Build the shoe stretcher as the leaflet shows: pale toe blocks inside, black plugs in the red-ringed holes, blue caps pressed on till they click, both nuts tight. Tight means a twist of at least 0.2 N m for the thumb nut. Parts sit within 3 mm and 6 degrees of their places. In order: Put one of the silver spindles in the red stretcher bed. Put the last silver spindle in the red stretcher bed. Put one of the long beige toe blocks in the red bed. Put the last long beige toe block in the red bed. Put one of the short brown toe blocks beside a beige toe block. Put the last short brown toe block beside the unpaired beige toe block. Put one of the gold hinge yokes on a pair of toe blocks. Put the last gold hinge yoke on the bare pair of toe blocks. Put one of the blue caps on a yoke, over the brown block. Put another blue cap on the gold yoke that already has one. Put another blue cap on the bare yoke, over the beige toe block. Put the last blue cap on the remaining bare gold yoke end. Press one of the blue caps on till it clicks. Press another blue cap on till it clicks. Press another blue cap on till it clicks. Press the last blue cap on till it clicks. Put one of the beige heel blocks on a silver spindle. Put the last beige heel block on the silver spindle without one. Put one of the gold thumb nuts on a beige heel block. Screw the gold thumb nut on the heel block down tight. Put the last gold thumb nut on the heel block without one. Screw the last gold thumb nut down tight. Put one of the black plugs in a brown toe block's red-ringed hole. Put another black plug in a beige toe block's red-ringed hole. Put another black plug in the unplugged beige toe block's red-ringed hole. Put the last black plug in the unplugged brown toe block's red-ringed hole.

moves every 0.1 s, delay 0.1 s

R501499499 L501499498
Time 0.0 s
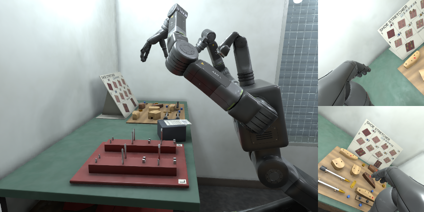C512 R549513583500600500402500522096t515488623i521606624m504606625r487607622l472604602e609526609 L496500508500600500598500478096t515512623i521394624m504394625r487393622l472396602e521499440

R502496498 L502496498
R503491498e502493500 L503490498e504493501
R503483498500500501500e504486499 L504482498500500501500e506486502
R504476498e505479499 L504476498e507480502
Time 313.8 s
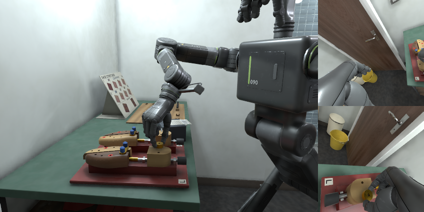C512 R501564404501600500424500435010t514529624i515565626m506543574r490540565l479539559e508489495 L555479365500600500588500548096t515512623i521394624m504394625r487393622l472396602e624466325

R501499501500557500500t502517496i502483495m500500497r500500497l501501497
R501498501500557500500t503517495i502485495m500500497r500500497
R500498501501557500500m500500497l500500498e513512453
R500498501501557500500i503484495m500500497r500500497l500500498
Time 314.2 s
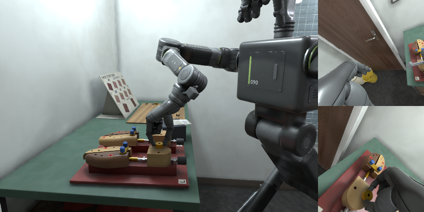C512 R501564404501600499400501505010t514529624i515563625m506544569r490541561l479540555e511492478 L556479365500600500588500548096t515512623i521394624m504394625r487393622l472396602e624466325

R500498500501557500500
R500498500500557500500t505517495m500500497r500501497l500501498e516526463
R500498501500557500500
R500499501501557500500m500500497r500501498e520513468
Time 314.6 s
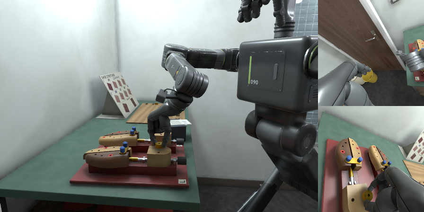C512 R501564404500600499432501574010t513529624i516564625m507544566r490541558l479540553e517499463 L556479365500600500588500548096t515512623i521394624m504394625r487393622l472396602e624466325

R500499501501549500500e519500472
R499498501500534500500m500501498r500501499l500501499
R499498501499523500500e508498488
R499498501499518500500
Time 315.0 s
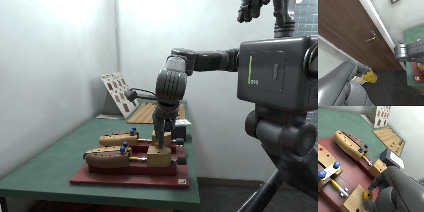C512 R502564404500600500491500600010t514529624i516564625m507544563r490542557l478541552e523502452 L556479365500600500588500548096t515512623i521394624m504394625r487393622l472396602e624466325

R499498501499517500500e507495490
R500499501500516499500e511488488
R500499502500516500500e513480484
R499498501499513500500e512483486
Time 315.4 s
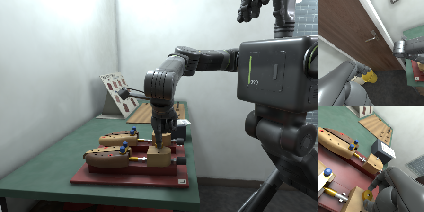C512 R502564404501600500514500599010t514529624i516563625m507545563r490542556l478542551e526500449 L555479365500600500588500548096t515512623i521394624m504394625r487393622l472396602e624466325

hold
hold
Rt505517495r499501499
hold
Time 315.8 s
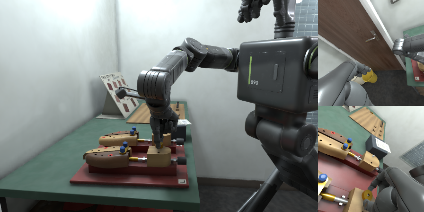C512 R502564404501600500525500597010t515529624i516563625m507545563r490542556l478542551e529496446 L556479365500600500588500548096t515512623i521394624m504394625r487393622l472396602e624466325

Rt504512497i501489497r500501500
Rt501503499i500497499r501500500
Rt499499500i500501500
Rt499498500r500499500
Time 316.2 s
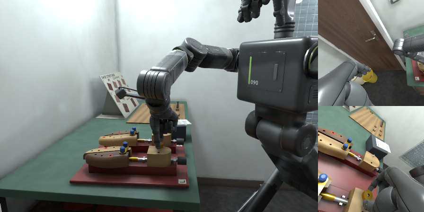C512 R502564404501600500525500597011t515529624i516564626m507545563r490543556l478542551e529496445 L556479365500600500588500548096t515512623i521394624m504394625r487393622l472396602e624466325

R499499502500495500500t500498500i500501500
R500500502500476500500t500498500i500502500e493495509
R501500502500455500500t500495500i500506500m500499502r500499502l500499501e484493520
R502499501499443500500t501496500m500499506r500499504l500498504e477496530
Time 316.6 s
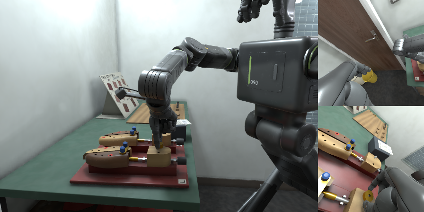C512 R501564405501600500514500599014t514526624i516566626m507545563r490542556l478542551e528495447 L555479365500600500588500548096t515512623i521394624m504394625r487393622l472396602e624466325

R501498501499441501500m500499508l500499503e475505534
R500498501499441501500m500499507r500499506l501499505e475510539
R500498500499441501500i499500500m500500505
R500499500499441501500m500500503r500499504l500500503
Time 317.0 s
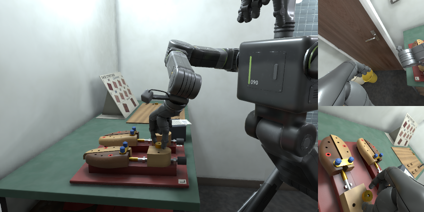C512 R501564404501600500439501580020t515522624i516572626m507543570r490541561l478540555e518495460 L555479365500600500588500548096t515512623i521394624m504394625r487393622l472396602e624466325

R501499501500441501500m500501502l500500502
R501499502500442500500r500500502l500500502e486485544
R501499502500442500500
R500499502499441500500e490492548
